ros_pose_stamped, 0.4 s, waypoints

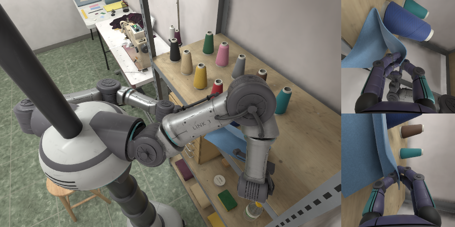R 169 -457 67, 94 -15 -31, 29 -13 95, 0, tips 0 -1 96, 8 2 97, -8 0 97. L 229 -308 65, 17 -97 -18, 29 -13 95, 0, tips 0 3 97, 8 -2 97, -8 1 96. Camera -204 -333 613, 59 25 -77, 30 -95 -8
right_pose: {position: {x: 0.1687, y: -0.4573, z: 0.0675}, orientation: {x: 0.637, y: 0.501, z: 0.397, w: 0.431}}
right_gripper: {position: 0.0000}
right_thumb: {thumb_x: 0.0000, thumb_y: -0.0012, thumb_z: 0.0964}
right_index: {index_x: 0.0076, index_y: 0.0025, index_z: 0.0966}
right_middle: {middle_x: -0.0076, middle_y: -0.0002, middle_z: 0.0968}
left_pose: {position: {x: 0.2285, y: -0.3084, z: 0.0654}, orientation: {x: 0.749, y: 0.169, z: -0.032, w: 0.639}}
left_gripper: {position: 0.0000}
left_thumb: {thumb_x: 0.0000, thumb_y: 0.0032, thumb_z: 0.0967}
left_index: {index_x: 0.0076, index_y: -0.0019, index_z: 0.0972}
left_middle: {middle_x: -0.0076, middle_y: 0.0006, middle_z: 0.0963}

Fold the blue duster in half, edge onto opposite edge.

right_pose: {position: {x: 0.1490, y: -0.4487, z: 0.0451}, orientation: {x: 0.646, y: 0.505, z: 0.391, w: 0.418}}
right_thumb: {thumb_x: 0.0000, thumb_y: 0.0302, thumb_z: 0.0634}
right_index: {index_x: 0.0076, index_y: -0.0240, index_z: 0.0760}
right_middle: {middle_x: -0.0076, middle_y: -0.0271, middle_z: 0.0745}
left_pose: {position: {x: 0.2102, y: -0.3011, z: 0.0435}, orientation: {x: 0.753, y: 0.180, z: -0.043, w: 0.631}}
left_thumb: {thumb_x: 0.0000, thumb_y: -0.0159, thumb_z: 0.0846}
left_index: {index_x: 0.0076, index_y: 0.0134, index_z: 0.0882}
left_middle: {middle_x: -0.0076, middle_y: 0.0124, middle_z: 0.0895}
